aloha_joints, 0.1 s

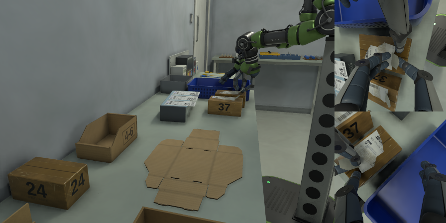R joints -39 -5 89 43 -84 40, 339 112 88, 27 44 -86, 94 -33 13, 126, tips 0 -77 145, 12 74 147, -12 74 147. L joints -7 -33 116 15 -96 21, 271 170 91, 41 -4 -91, -87 -31 -38, 12, tips 0 21 146, 12 -8 147, -12 -10 146. Torso joints 816. Base. Camera -219 1387 374, 59 -75 -30, -79 -62 -1
[-0.121, -0.574, 2.018, 0.261, -1.670, 0.365, 0.10, 0.000, 0.021, 0.146, 0.012, -0.008, 0.147, -0.012, -0.010, 0.146, -0.675, -0.093, 1.561, 0.746, -1.463, 0.704, 1.00, 0.000, -0.077, 0.145, 0.012, 0.074, 0.147, -0.012, 0.074, 0.147, 0.816, 0.000, 0.000, 0.000]

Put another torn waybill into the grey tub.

[-0.119, -0.573, 2.021, 0.261, -1.674, 0.363, 0.06, 0.000, 0.019, 0.145, 0.012, -0.004, 0.147, -0.012, -0.006, 0.146, -0.694, -0.102, 1.560, 0.714, -1.433, 0.707, 1.00, 0.000, -0.073, 0.147, 0.012, 0.074, 0.147, -0.012, 0.074, 0.147, 0.815, 0.000, 0.000, 0.000]
